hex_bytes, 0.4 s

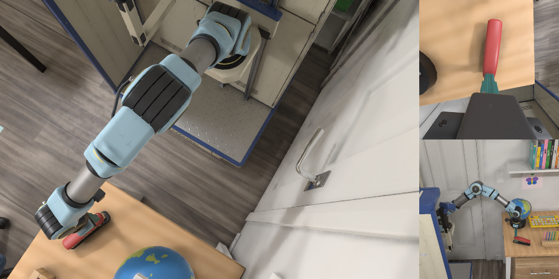R -333 999 -3, 0 100 0, -65 0 76, 0. Camera 1818, 0 97 22, 100 0 0

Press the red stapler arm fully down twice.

8127FE867800800800FFF
